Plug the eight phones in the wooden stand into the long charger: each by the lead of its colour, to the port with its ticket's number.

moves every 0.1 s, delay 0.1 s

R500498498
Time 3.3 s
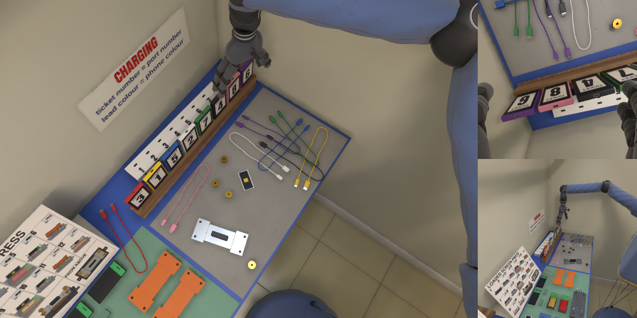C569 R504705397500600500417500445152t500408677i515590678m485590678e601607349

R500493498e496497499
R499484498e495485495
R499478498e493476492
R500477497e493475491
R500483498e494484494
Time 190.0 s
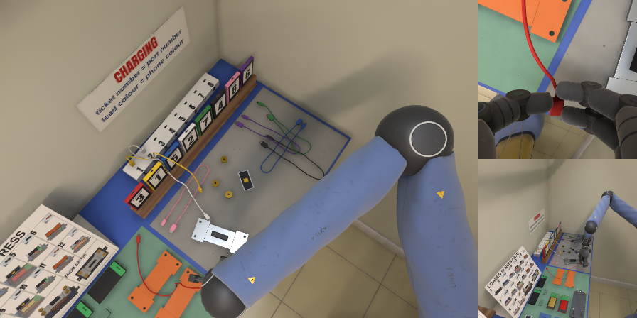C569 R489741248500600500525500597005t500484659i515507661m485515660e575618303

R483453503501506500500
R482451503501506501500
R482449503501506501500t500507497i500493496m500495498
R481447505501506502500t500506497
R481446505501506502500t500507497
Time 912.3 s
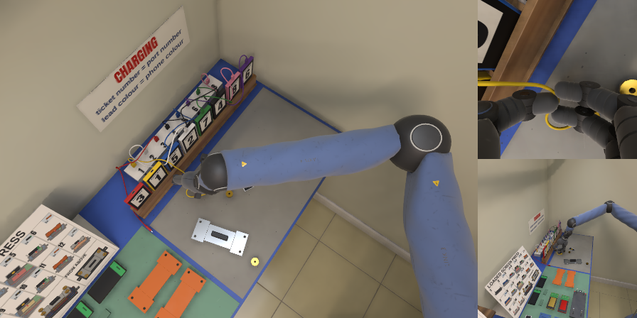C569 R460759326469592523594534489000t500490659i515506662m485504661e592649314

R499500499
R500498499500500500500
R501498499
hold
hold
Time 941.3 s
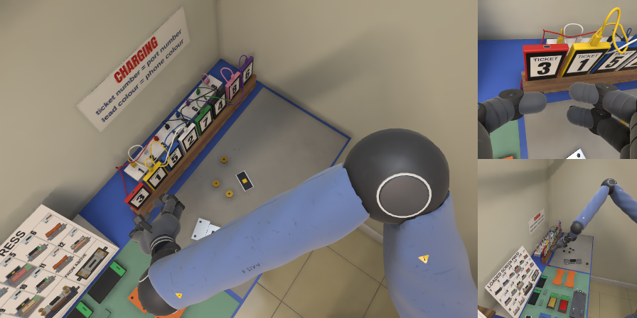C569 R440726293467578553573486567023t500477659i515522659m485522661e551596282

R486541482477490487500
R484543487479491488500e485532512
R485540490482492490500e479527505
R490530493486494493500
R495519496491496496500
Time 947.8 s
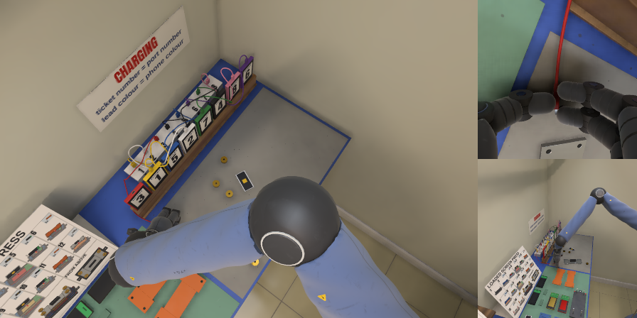C569 R445764290508595531523468592001t500486658i515509660m485510660e520606267

hold
Rt500501500i500499500
Rt500501500i500499500m500499500
Rt500498500i500502500m500502500
Rt500497500i500503500m500503500
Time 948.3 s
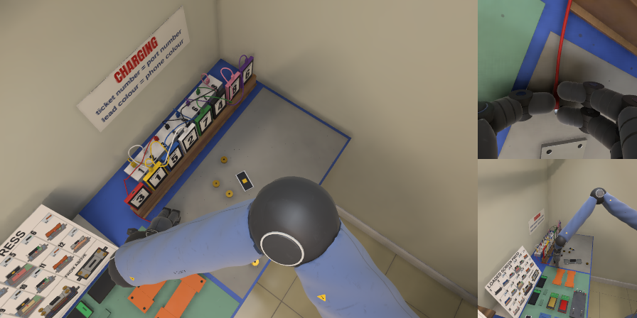C569 R445764290508595531523468592002t500486658i515509660m485511660e520606268

Rt500495500i500505500m500504500
Rt500492500i500511500m500509500
Rt500493500i500511500m500510500
Rt500495500
Rt500497501
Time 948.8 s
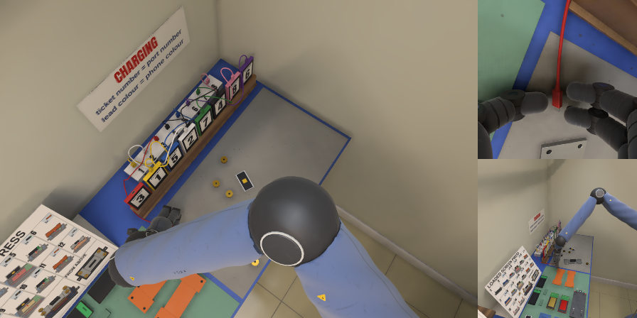C569 R445764290508595531523468592021t500478658i515522660m485521660e520606268

hold
hold
R501499499500500501500t500497501
R501498499499500501500
R501498500496500503500
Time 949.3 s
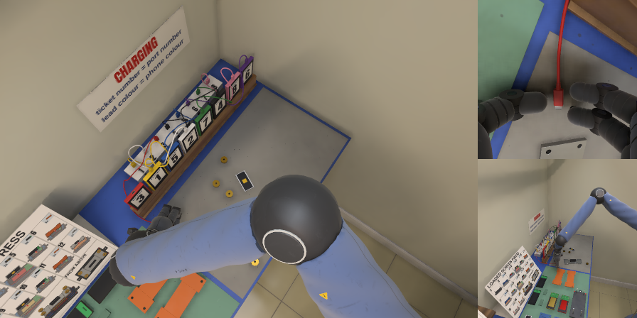C569 R445763290507595530524469592024t500477658i515523660m485523660e521607269

R501497500493499504500
R502495500491499504500t500499500
R499491500486500503500t500501500
R494488501481500503500
R493490502482500502500t500501500
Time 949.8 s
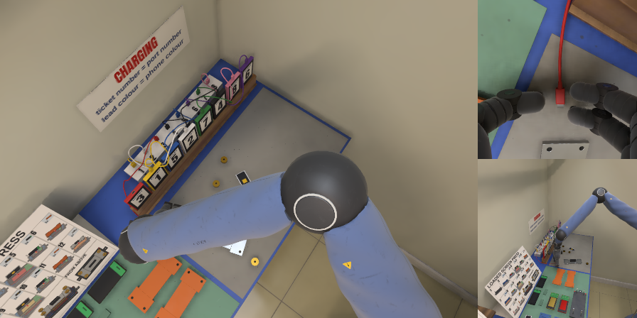C569 R444761290501600509524491597025t500475659i515523660m485523660e534610281

R496494501
hold
R501497498500500501500
R502498499
hold
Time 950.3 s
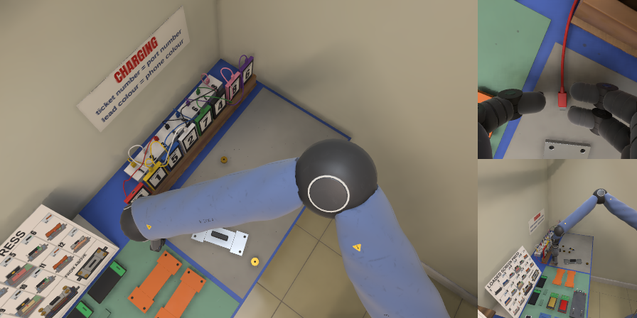C569 R442760290499600500525500597025t500475659i515523660m485523660e538612284

hold
hold
hold
hold
hold
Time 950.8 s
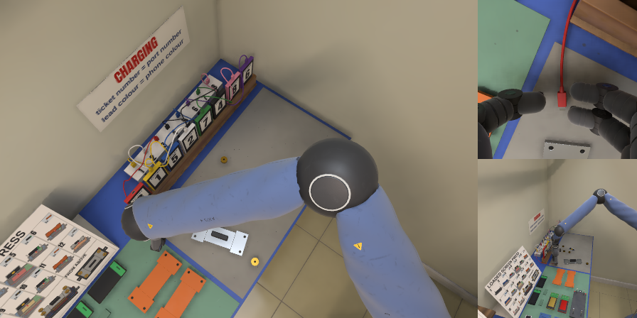C569 R442760290499600500525500597025t500475659i515523660m485523660e538612284

R501498499
Rt500504500i500496500m500497500
R501500500498496500500t500502499i500499500m500499500
R501503502497491500500t500502500i500498500m500498500
R501506503496488500500t500501499i500499499
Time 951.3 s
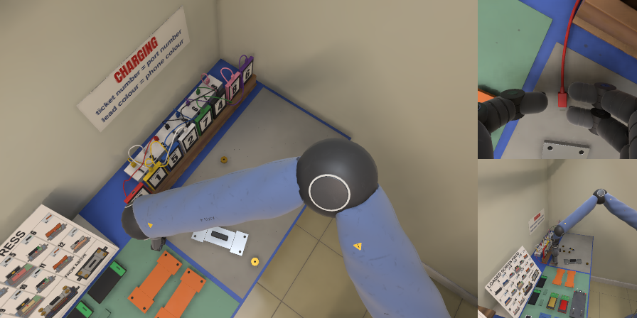C569 R442761290500600498518502598021t500478659i515521660m485521660e537613284

R500507503495488501500t500501500i500498500m500498500
R501507502497492501500t500501499i500498499
R502506501t500501500i500499500
R501503499i500499500m500499500
R501501499i500500501
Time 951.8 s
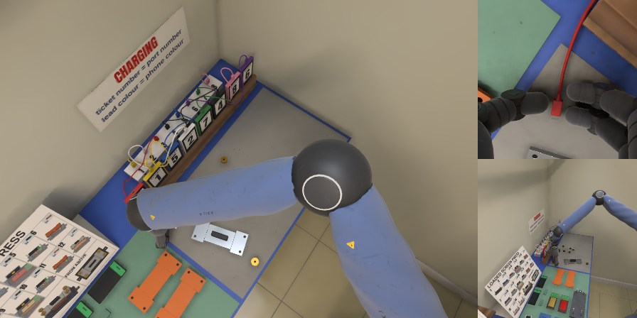C569 R442765291500600493506507600018t500479658i515519660m485519660e536615285

hold
hold
Rt500503500i500497500m500497500
Rt500505500i500495500m500495500
Ri500495500
Rt500504500i500495500m500495500
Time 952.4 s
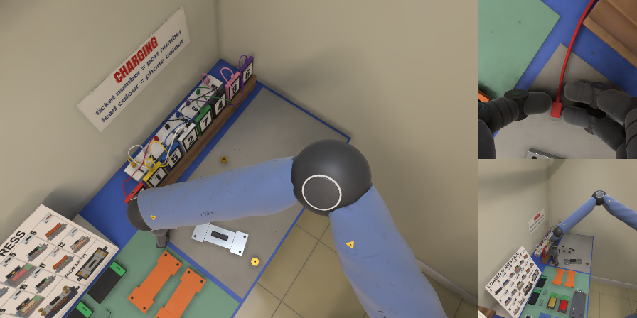C569 R442765291499600494507506600009t500483658i515515660m485515660e536615285

Rt500503500i500495500m500495500
Rt500503500i500495500m500495500
Rt500498500i500495500m500501500
Ri500495500
Ri500494500
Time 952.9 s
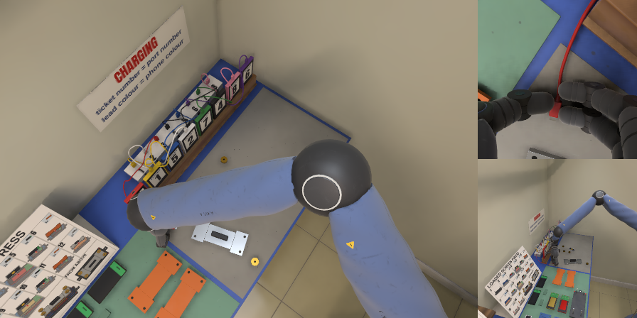C569 R442765291499600494507506600005t500483659i515509661m485513660e536615285

Ri500494500
Rt500502499i500499499m500499500
Rt500505498i500499498m500497499
Ri500499498m500496499
Rm500497499
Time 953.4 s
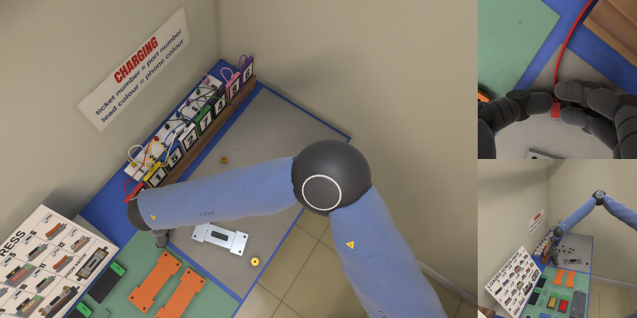C569 R442765291499600494507506600003t500485658i515506660m485513660e536615285

Rt500502500i500499499m500498499
hold
hold
Ri500498499m500497499
Rt500502499
hold
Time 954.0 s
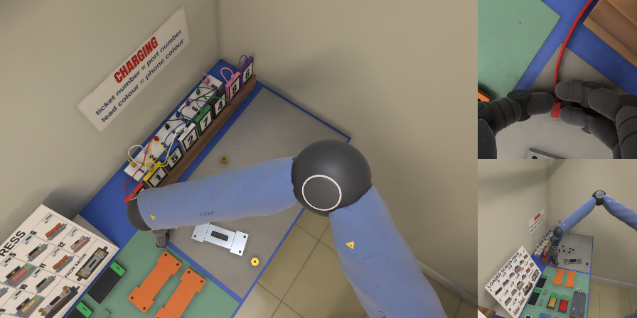C569 R442765291500600493507507600003t500485658i515507661m485513660e536615285

Rt500503499
Rt500502499m500498499
hold
Rt500503499i500497498m500497499
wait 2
R501498499
R501496499
R501493499
R500490499
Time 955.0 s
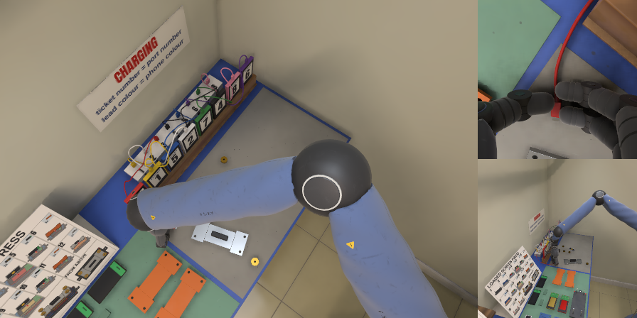C569 R442765291500600494507507600002t500485659i515507660m485513660e537615285

R498486499t500504498i500497498m500497498
R497483499i500497498m500496498
R498487499i500496498
Rt500505497m500495498
Rt500506497i500496498
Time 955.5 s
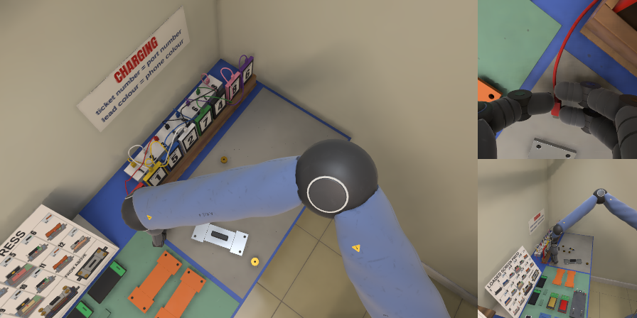C569 R441759291499600494507506600002t500485659i515506659m485513660e537612284

Ri500496498
R501497499t500507496m500494497
R500492498502503503500i500495498m500493497
R498485496504507507500t500508496
R497477495507510511500t500508495i500494497m500492496e521489506
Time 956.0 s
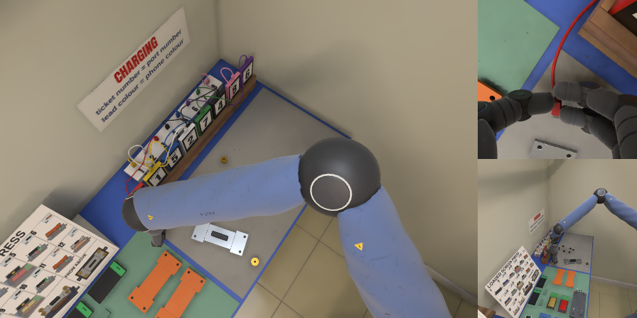C569 R440757291495600496511504599001t500485659i515505660m485513661e541611286

R496471494509513514500t500509495e520475497
R496466494509515517500e519465489
R498461495508515520500e523460485
R500457498508513522500e525459482
R502455501507511523500e529463484
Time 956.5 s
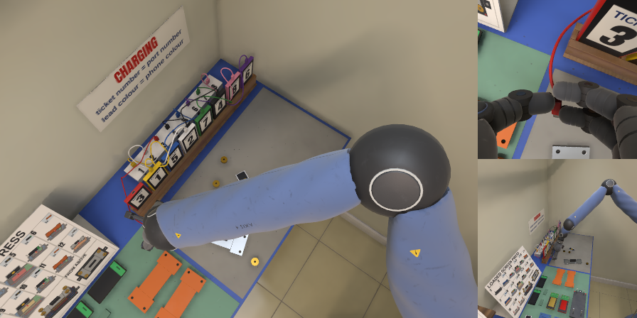C569 R437739289465592517536497593000t500486659i515504659m485513661e554590279

R503455503506508524500e536476497
R503456507507505526500e543492511
R501457512509502528500e546504520
R496462518510499528500e541517526
R489471524510497526500e531529531
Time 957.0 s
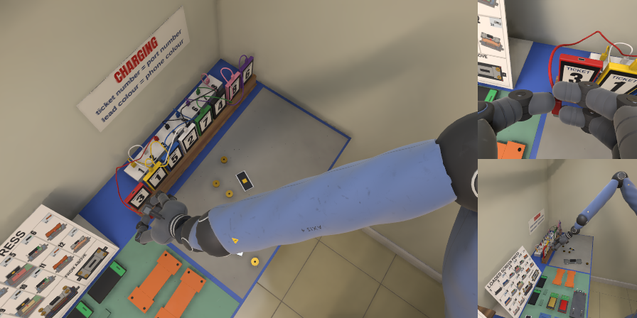C569 R436715295429563532544504590000t500486659i515504660m485513661e577584282

R483484529509498523500e517539533
R478498530507499518500
R477508526505499512500
R480511519504499508500
R486509512503500505500
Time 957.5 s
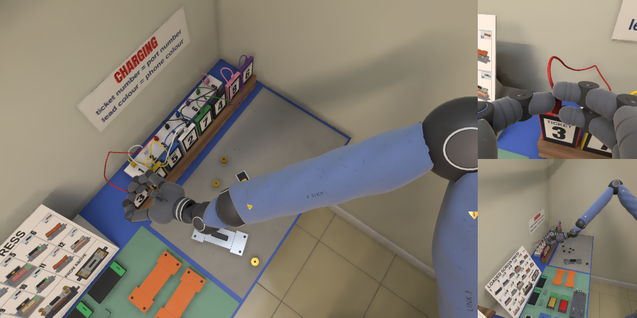C569 R425714309415538536540505591000t500486659i515504660m485513661e579601295

R492506507502500503500
R496503504
R499501501501500501500
hold
hold
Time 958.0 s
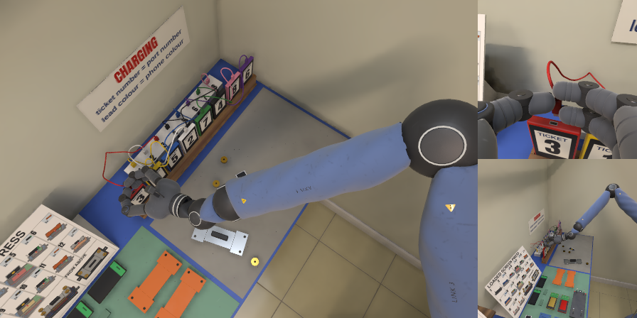C569 R422716312414535537541505591000t500486659i515504660m485513661e577606297

hold
hold
R501498499
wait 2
R502499497500501501500
R504501495500503501500
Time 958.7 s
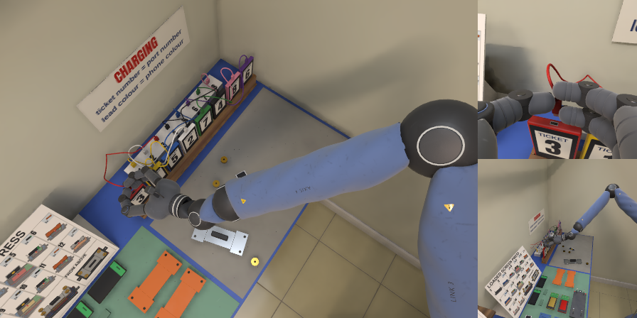C569 R422716312414534537541505591000t500486659i515504660m485513661e577607297

R504502495501504501500
R503503497501504501500
hold
R501499498
hold
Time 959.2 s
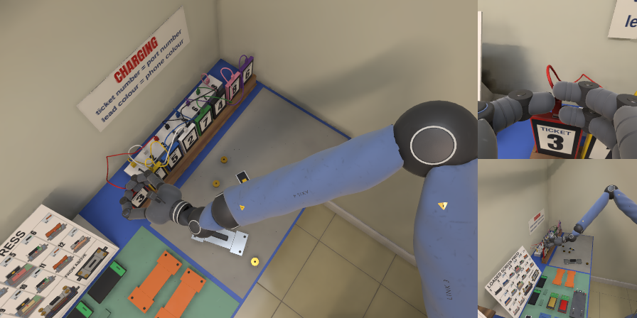C569 R423718310415533541545505589000t500486659i515504660m485513661e576609298

hold
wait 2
R501499500
R501500501
R501501501
R500502500
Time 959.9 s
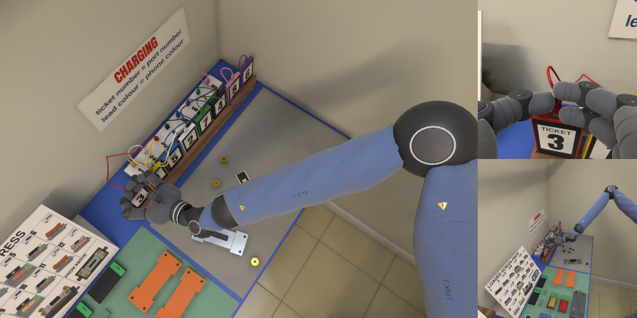C569 R423718311415533541545505589000t500486659i515504660m485513661e576610299

R499502500
hold
R500501500
hold
hold
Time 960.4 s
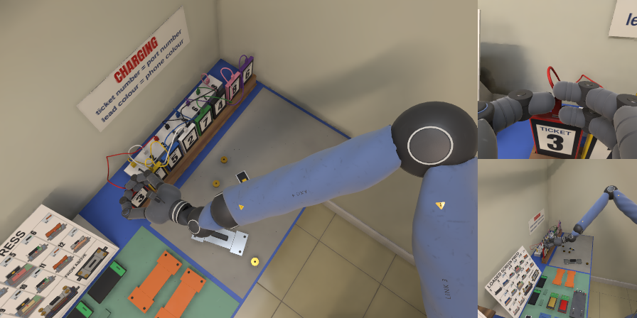C569 R422719311415533541545505589000t500486659i515505660m485513660e575610299

R501501499500498500500
R501502499
R501502498501501501500
R501503497501504502500
R501504498501501502500
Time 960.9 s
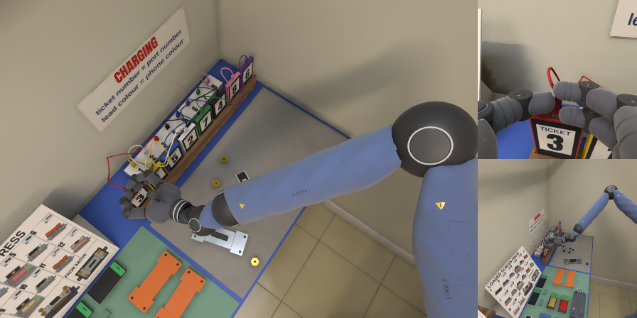C569 R422719311415532542545505589001t500486659i515505660m485513660e575612299

R502504499502497502500
R502504499502498502500
R502504499501501502500
hold
hold
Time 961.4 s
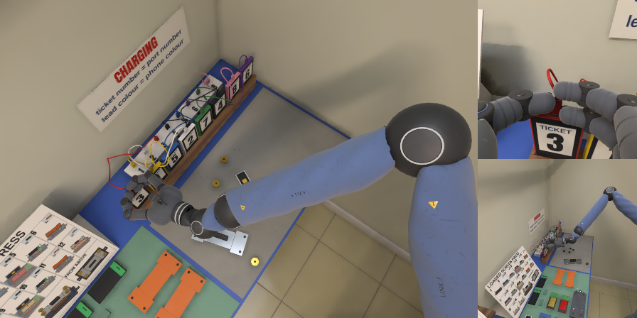C569 R422720311414528542545504589001t500486659i515505660m485513660e574613300

R501502498501500500500
R501503498
R501504498502500499500
hold
R501505499502500500500
